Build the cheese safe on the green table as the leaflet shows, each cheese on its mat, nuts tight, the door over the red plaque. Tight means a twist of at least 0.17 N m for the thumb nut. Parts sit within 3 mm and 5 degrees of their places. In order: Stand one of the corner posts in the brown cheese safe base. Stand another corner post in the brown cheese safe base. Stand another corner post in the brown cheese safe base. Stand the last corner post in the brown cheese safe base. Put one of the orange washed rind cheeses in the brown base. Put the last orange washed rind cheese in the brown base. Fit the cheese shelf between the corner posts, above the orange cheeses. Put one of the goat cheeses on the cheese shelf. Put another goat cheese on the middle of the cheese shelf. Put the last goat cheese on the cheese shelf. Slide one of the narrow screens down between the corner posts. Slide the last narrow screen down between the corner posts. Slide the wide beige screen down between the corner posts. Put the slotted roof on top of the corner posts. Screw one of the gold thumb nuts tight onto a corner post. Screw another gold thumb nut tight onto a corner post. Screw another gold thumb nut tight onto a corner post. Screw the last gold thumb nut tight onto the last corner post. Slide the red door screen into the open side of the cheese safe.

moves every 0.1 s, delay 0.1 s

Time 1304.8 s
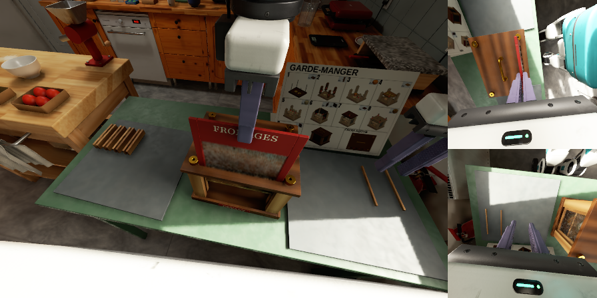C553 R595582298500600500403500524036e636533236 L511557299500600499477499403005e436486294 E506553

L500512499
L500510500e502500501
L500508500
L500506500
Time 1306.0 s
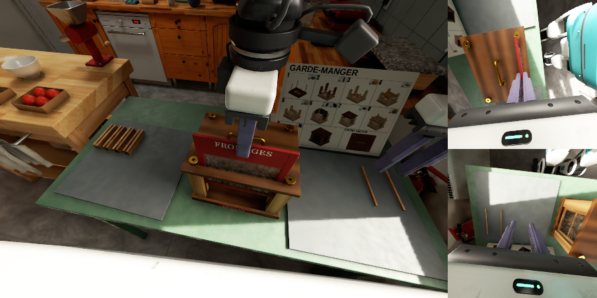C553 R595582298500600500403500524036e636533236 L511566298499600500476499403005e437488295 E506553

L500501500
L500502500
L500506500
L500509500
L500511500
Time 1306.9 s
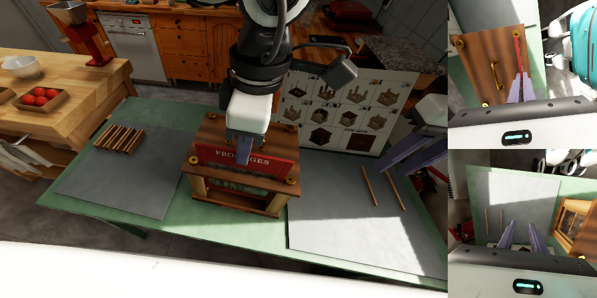C553 R595582298500600500403500524036e636533236 L511575299499600499476499403005e438491298 E506553

L500515500
L500514500
L500513500
L499511500
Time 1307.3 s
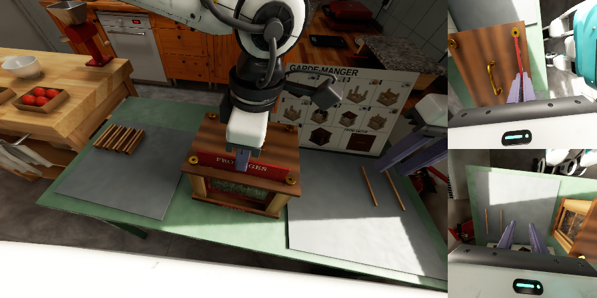C553 R595582298500600500403500524036e636533236 L511581299499600499476499403005e439494299 E506553

L499509500
L500507500
L500505500
L500504500
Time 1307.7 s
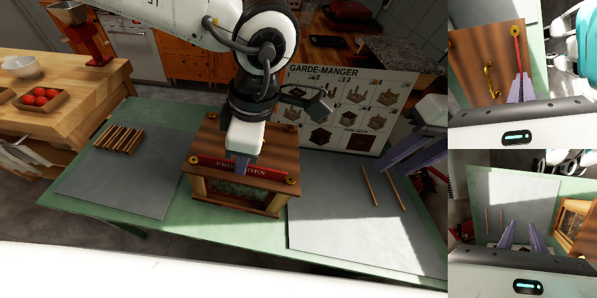C553 R595582298500600500403500524036e636533236 L511585299499600499476499403005e439495300 E506553

L499504500e501498499
L499504500
L500502499
hold
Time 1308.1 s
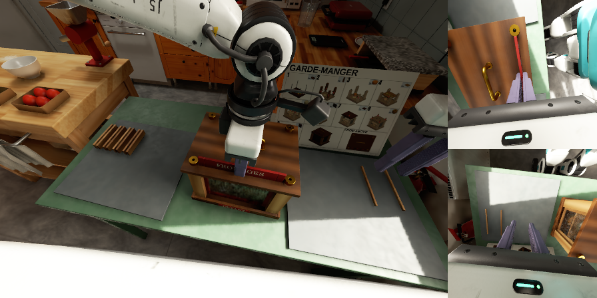C553 R595582298500600500403500524036e636533236 L511586299499600499476499403005e440495300 E506553

hold
L499500500
hold
hold
L500500500500500500519
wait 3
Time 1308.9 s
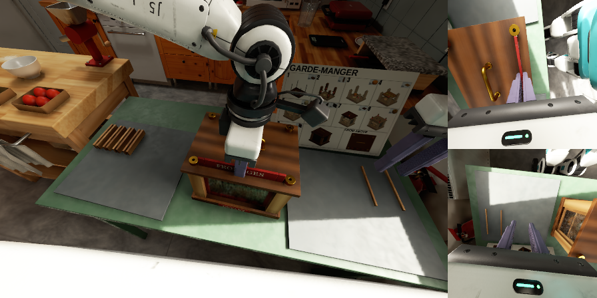C553 R595582298500600500403500524036e636533236 L511586298499600500476499403011e440495300 E506553

hold
hold
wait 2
L500497500
L500493500
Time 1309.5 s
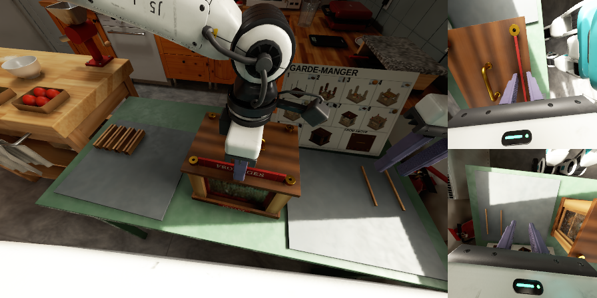C553 R595582298500600500403500524036e636533236 L511586298499600499476499403024e440495300 E506553

L500486500
L500481500500500500505
L500477500
L499473501500500500517
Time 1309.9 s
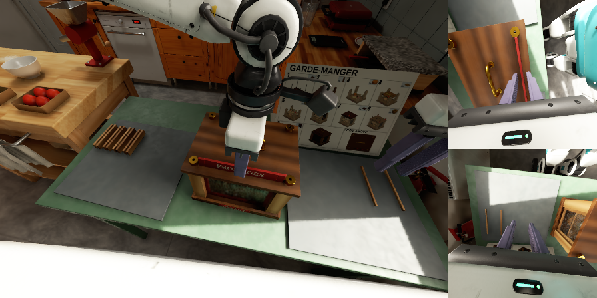C553 R595582298500600500403500524036e636533236 L511579298499600500476499403024e438492298 E506553

L494469502
L487467504500500500521
L471477509
L455490514499500501507e458501492
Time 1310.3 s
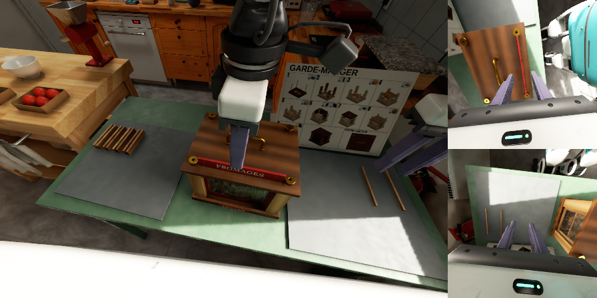C553 R595582298499600500403500524036e636533236 L507566300500600500476500403049e429489295 E506553

L448499517e453506491
L447501517500500500508e452510490
L447501518e454512488
L446501518500500501507e457514485
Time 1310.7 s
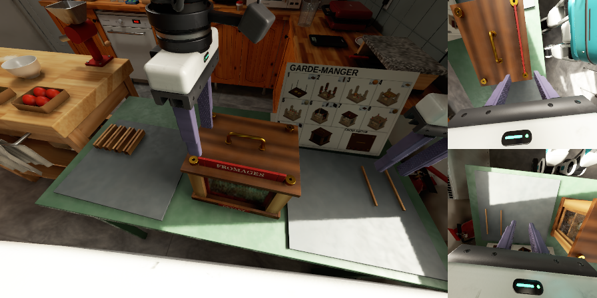C553 R595582298499600500403500524036e636533236 L484565307500600499476499403064e408493291 E506553

L446501517e460516483
L447501516500500501505e462516482
L452500514e469514483
L459499513500500501503e477512485
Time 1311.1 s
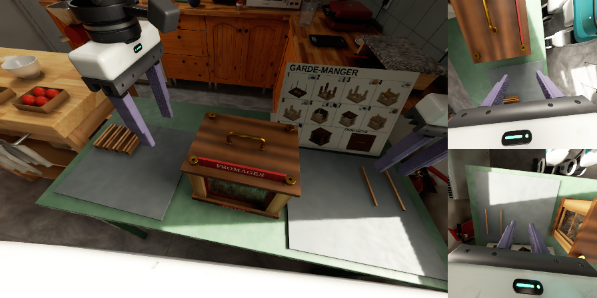C553 R595582298499600500403500524036e636533236 L461566315500600499476499403076e391500283 E506553

L468499511
L476499508
L484500506
L490500505
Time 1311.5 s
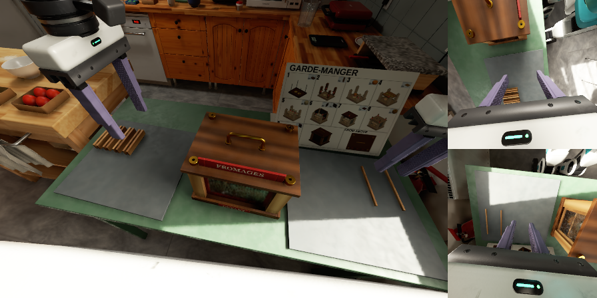C553 R595582298500600500403500524036e636533236 L448565319500600499476499403079e385504279 E506553

L495500502
hold
hold
hold
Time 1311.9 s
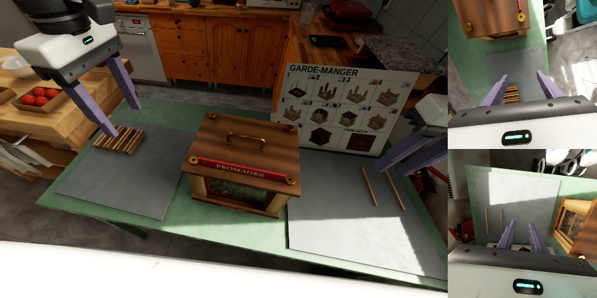C553 R595582298500600500403500524036e636533236 L446565320499600499476499403079e384504278 E506553

hold
hold
hold
hold
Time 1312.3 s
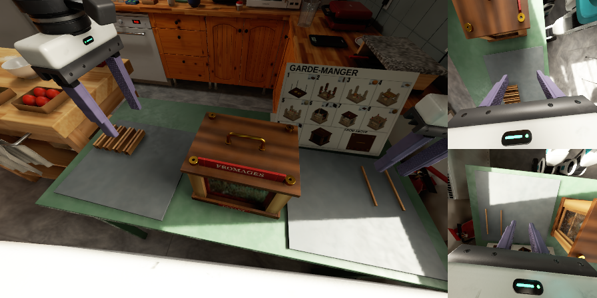C553 R595582298500600500403500524036e636533236 L446565320499600499476499403079e384504278 E506553

hold
hold
hold
hold
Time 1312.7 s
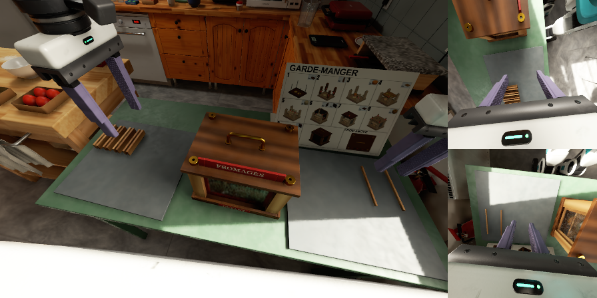C553 R595582298500600500403500524036e636533236 L446565320499600499476499403079e384504278 E506553

done
